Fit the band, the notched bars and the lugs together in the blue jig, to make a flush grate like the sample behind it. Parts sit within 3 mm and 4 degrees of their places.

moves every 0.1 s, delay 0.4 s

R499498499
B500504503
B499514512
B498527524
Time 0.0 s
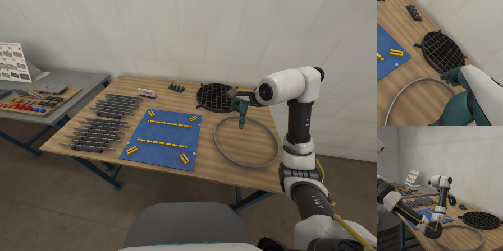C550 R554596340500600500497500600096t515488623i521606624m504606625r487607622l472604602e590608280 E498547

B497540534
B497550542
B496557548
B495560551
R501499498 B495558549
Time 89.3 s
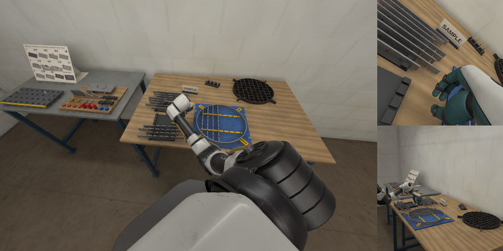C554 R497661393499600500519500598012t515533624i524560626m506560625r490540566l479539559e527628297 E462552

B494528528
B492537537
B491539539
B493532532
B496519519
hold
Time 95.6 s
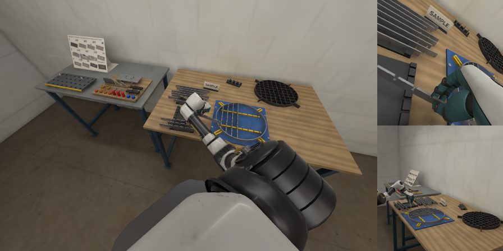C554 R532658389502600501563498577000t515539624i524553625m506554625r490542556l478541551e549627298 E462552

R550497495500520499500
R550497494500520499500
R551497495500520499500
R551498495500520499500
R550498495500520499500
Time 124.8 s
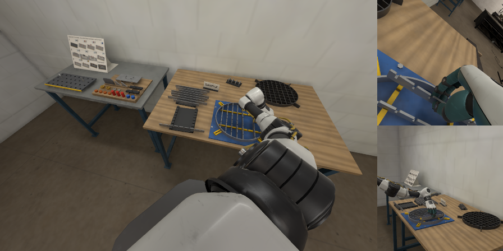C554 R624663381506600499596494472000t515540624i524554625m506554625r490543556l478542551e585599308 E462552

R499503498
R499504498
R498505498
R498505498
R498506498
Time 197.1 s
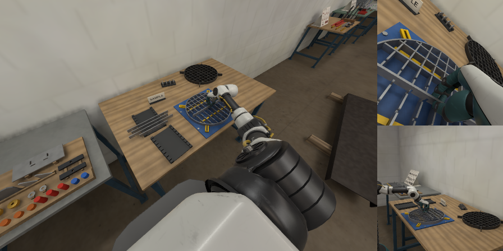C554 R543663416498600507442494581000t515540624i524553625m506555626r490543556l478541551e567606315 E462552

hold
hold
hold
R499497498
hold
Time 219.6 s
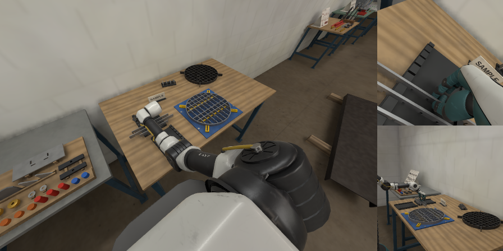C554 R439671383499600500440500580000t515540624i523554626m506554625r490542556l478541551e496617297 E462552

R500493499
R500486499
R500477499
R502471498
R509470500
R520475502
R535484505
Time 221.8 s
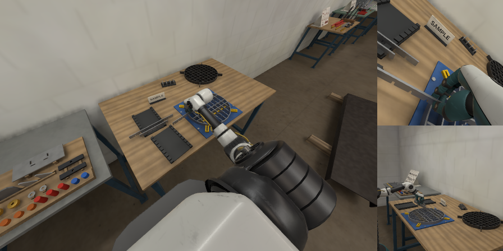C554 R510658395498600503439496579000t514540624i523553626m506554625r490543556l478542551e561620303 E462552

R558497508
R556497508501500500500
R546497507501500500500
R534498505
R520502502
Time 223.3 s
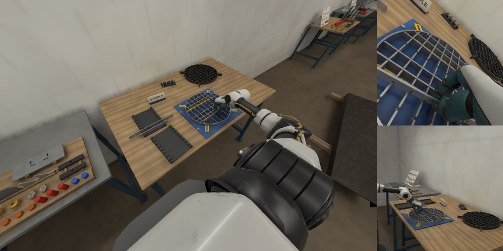C554 R554663402496600504439494579000t514540624i523553626m506554625r490543556l478542551e589596306 E462552

hold
R499497499499502500500
R498497499499503501500
R498497499499503501500
R498497499499503501500
R499498499499502500500
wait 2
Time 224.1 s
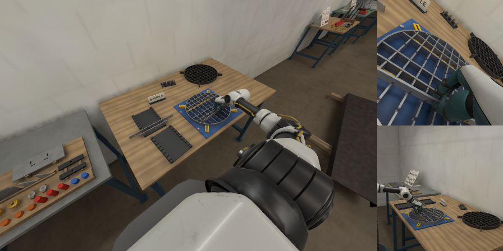C554 R554662402495600503441495581000t514540624i523553626m506554625r490543556l478542551e589596306 E462552

R499498499
hold
hold
hold
hold
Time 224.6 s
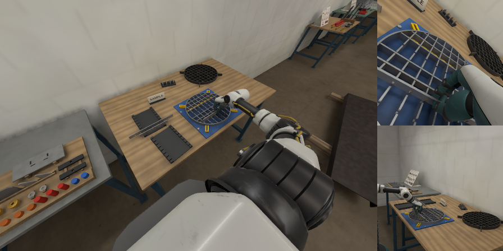C554 R554663403495600502442496582000t514540624i523553626m506554625r490543556l478542551e588597306 E462552

hold
R498497498
hold
hold
hold
R499499499
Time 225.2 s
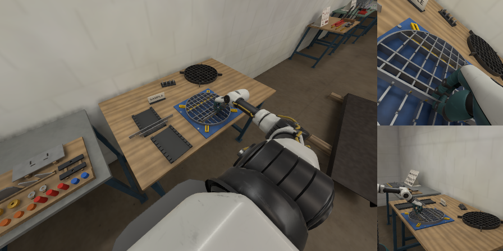C554 R553663402495600502442496582000t514540624i523553626m506554625r490543556l478542551e588597306 E462552

R500500499
R500500499
R500500499
R499501498
R499502498
R499504499
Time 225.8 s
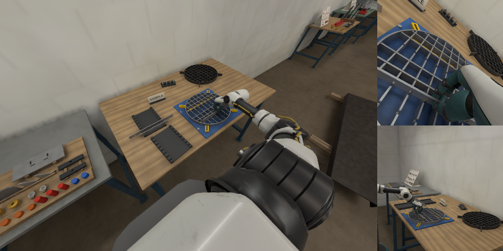C554 R554663403495600502442496582000t514540624i523553626m506554625r490543556l478542551e588597306 E462552

R499505499
R499506499
R499507498
R499506498
R499505499
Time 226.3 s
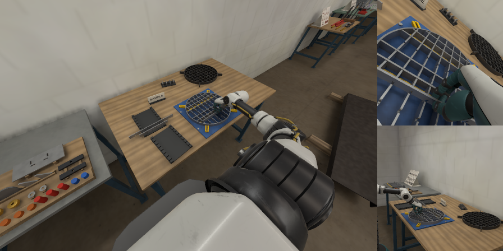C554 R554666403495600502442496582000t514540624i523553626m506554625r490543556l478542551e586600306 E462552

R499503499
R499502499
R500500499
hold
hold
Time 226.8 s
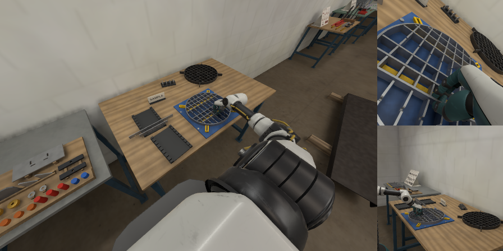C554 R554670402495600502442496582000t514539624i523553626m506554625r490543556l478542551e584602306 E462552

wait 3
R500499499
hold
hold
Rt501510496i499494497m500496498
Rt500504499i500498499m500498499
Rt500499500i500501500m500501500
Rt500497500i500503500m500503500
Rt500495500i499505500m500505500
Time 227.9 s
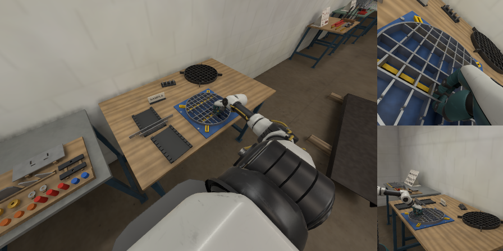C554 R554671403495600502442495582000t515539624i524554626m506555625r490543556l478542551e583603306 E462552

Rt500494500i499507500m500507500r500500503l500499504
Rt500497500i500505500m500506500r500499504l500499503
Rm500505500r500498507l501498505
Ri501503500r500499504l500499502
Ri501501500m500503501r500500504l500500502
Rr500500502l500500502
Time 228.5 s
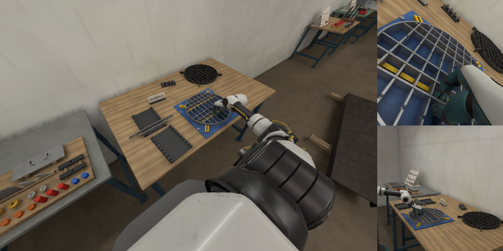C554 R554671403495600502442496582012t514533624i523559625m506561625r490542558l478541553e583603306 E462552

Ri500499500r500500502
Rm500502502r500500502
Rl501500502
R498496499r500499501
R499491499r500499501
R498485499
R496479498499501500500m500498499
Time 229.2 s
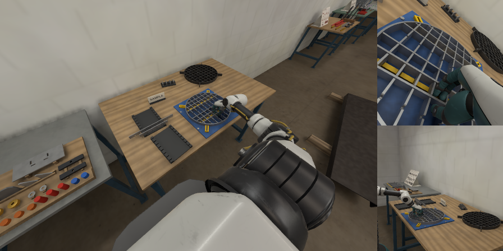C554 R554671403495600502442495582013t515533624i524561625m506562626r490541565l478540558e583603306 E462552

R488478496m500497499
R478482494m500497499
R464490491500499499500
R452494488
R444497487
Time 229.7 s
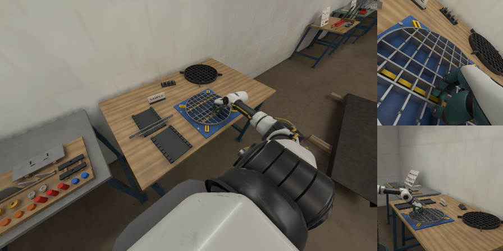C554 R552664402495600502443496582013t515533624i524560625m506562626r490540566l479540559e587599306 E462552

R442498486
R441499487500499499500
R441499486
R441498486
R442498486499500499500
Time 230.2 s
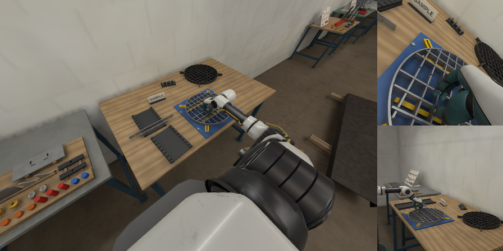C554 R530661397496600502442496582012t515533624i524560625m506561625r490540566l479540559e578610303 E462552

R442498486
R442498486500499499500
R442499486
R442499487
R442498486
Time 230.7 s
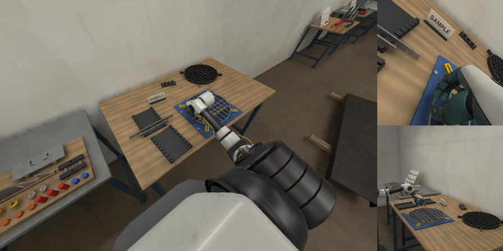C554 R501661391498600500442498581012t515533624i524560625m506561625r490540566l479540559e552625300 E462552

R443497486500499499500
R443498486
R443498486
R444499486500500499500
R448500487
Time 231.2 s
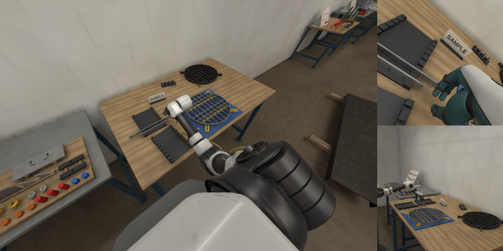C554 R473661384498600500441499581012t515533624i524560625m506561625r490540566l479540559e523628295 E462552

R459503489
R472505492500499500500
R485505495
R493502497
R498500498
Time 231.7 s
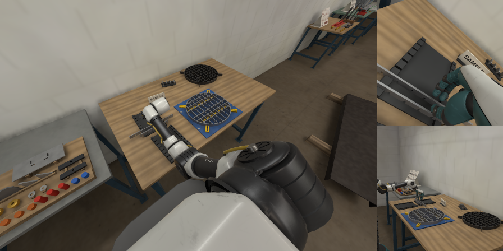C554 R447662379500600500440500580012t515533624i524560625m506561625r490540566l479540559e502623291 E462552

hold
hold
R500502499
R500506499
R501510499
R500513499
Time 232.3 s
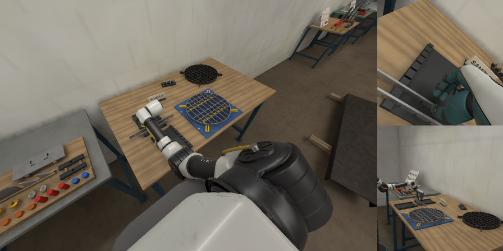C554 R443664378500600500440500580012t515533624i524560625m506561625r490540566l479540559e499621291 E462552

R500512499
R500509498
hold
R500501498
hold
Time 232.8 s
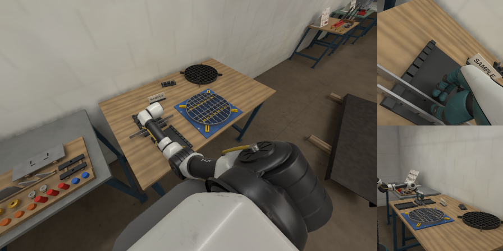C554 R443670378500600500440500580012t515533624i524560625m506561625r490540566l479540559e500622291 E462552

Rt500505500i500495500m500495500
hold
Rt500505500i500494500m500495500
Rt500505500i500494500m500495500
Rt500505500m500495500
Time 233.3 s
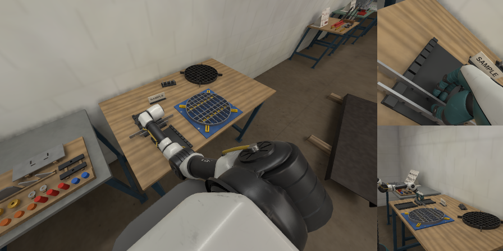C554 R443671378500600500440500580010t515534624i524559626m506559625r490540566l479540559e500622291 E462552

Rt501504499i499498499m500499499
Rt501510496i498496498m500497498r500501498l500500498
Rt502515493i498494496m499495496r500500497
R500498499t502514494m499494496r500500497l501500497
Rt502514495i498491497m499492496r500500497
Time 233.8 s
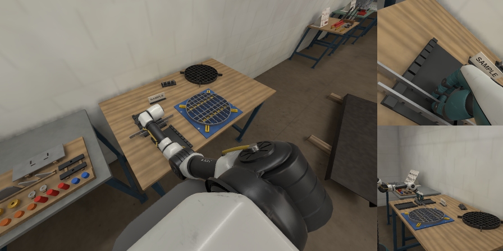C554 R443671378500600500440500580001t515538625i524554626m507555626r490540566l479540559e500622291 E462552

Rr500500497l501501498
Rr500500497l500500498
hold
Rt502515495i499492497m500493497r500500497l500500498
hold
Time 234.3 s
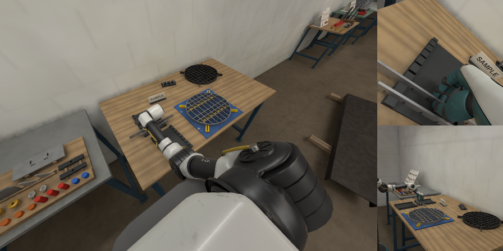C554 R443671378500600500440500580000t515539624i523554626m506554625r490540561l479540555e500622291 E462552

hold
R500497499r500501498l500501498
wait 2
R500492498r499501499l500501499
R500486498
R500478498
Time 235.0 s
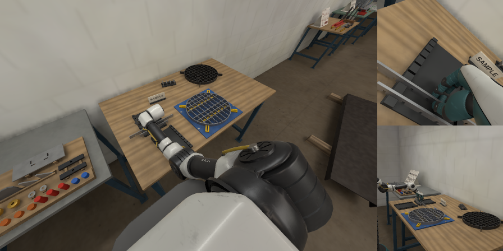C554 R443671378500600500440500580000t515539624i524553626m507554625r490541557l478541551e500622291 E462552

R500473500r500502500
R503471506500498500500
R508474513501495501500
R515482525501491501500
R520490535502487502500
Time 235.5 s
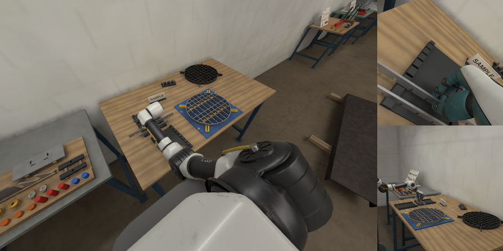C554 R443665378500600500440500580000t515539624i524553626m507554625r490542556l478542551e500622291 E462552

R523495540502486502500
R521497537502486503500
R516496527502489502500
R510496516502493501500
R504497506
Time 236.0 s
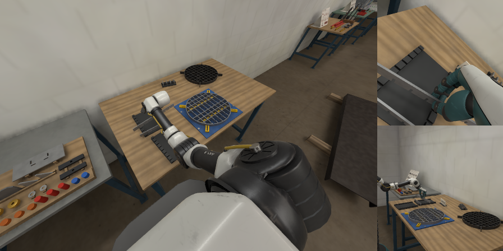C554 R451658391498600502428497569000t515539624i524553626m507554626r490543556l478542551e506617304 E462552

R501497501
hold
hold
hold
B500498498
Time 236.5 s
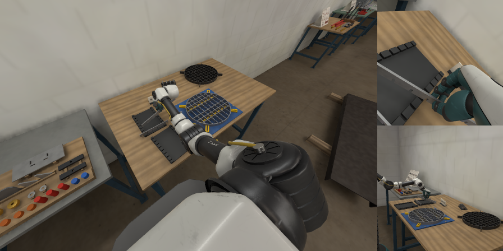C554 R455658400496600503420495560000t515539624i524553626m507554626r490543556l478542551e509612312 E462552

B499491492
B498481483
R504498500500500501500 B497471475
B495464469
B494458464
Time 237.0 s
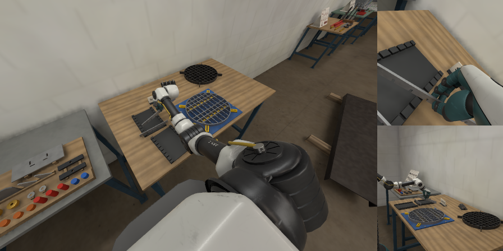C554 R456658400496600503421495561000t515539624i524553626m507554626r490543556l478542551e510612312 E462552

B494455461
B494455460
B494457462
B495462466
B496469472
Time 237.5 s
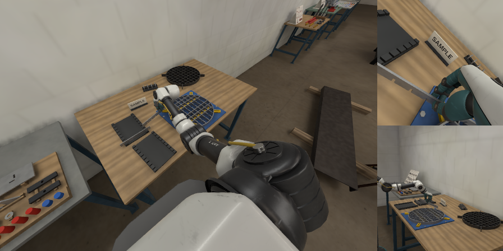C554 R456658400495600503421494561000t515540624i524553626m507554626r490543556l478542551e510612311 E462552

B497476479
B499486488
hold
hold
hold
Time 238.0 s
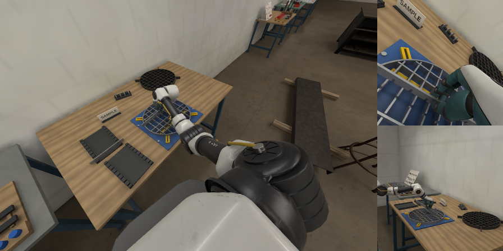C554 R454658399495600503421494561000t515539624i524553626m507554626r490543556l478542551e507612310 E462552

hold
hold
hold
hold
hold
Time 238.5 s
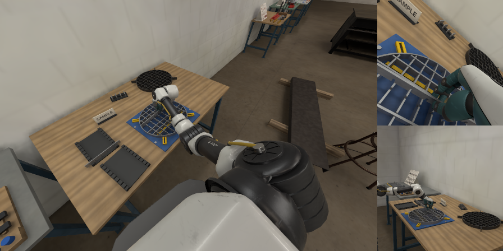C554 R455658400495600503421494560000t515539624i524553626m507554626r490543556l478542551e510612312 E462552

hold
R500499498
R501502498500501499500
R501506498500502499500
R499507498500502499500
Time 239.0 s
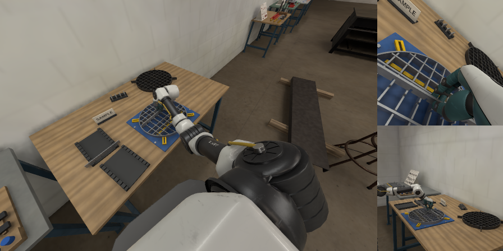C554 R455658400495600503421494561000t515539624i524553626m507554626r490543556l478542551e509612312 E462552

R499507498500502499500
R500504498
R500501498500501499500
hold
hold
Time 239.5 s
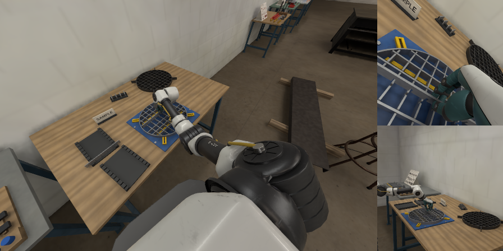C554 R455662399497600503422496563000t515540624i524553626m507554626r490543556l478542551e508612311 E462552

hold
R500499498
R500500499
R500501499
R500501499
R500502498
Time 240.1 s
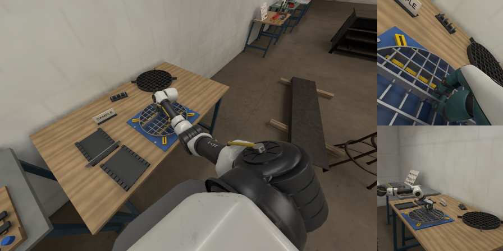C554 R455663399498600503423496563000t515540624i524553626m507554626r490543556l478542551e508612311 E462552

R500503498
R500504498
R500505499
R500505499
R500506498
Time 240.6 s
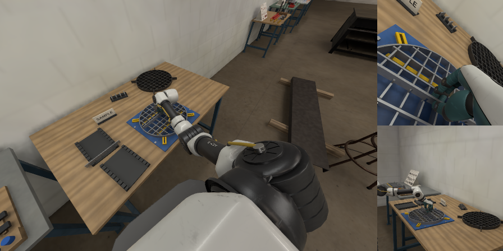C554 R456665399498600503423496563000t515540624i524553626m507554626r490543556l478542551e508612311 E462552

R500506498
R500505498
R500503499t503515495m499492496
R500502498
hold
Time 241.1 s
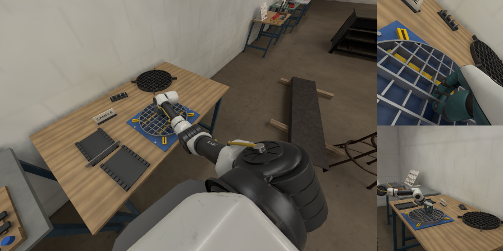C554 R456669399498600503423496563000t515540624i524553626m507554626r490543556l478542551e508611311 E462552

hold
hold
hold
hold
R500498498
hold
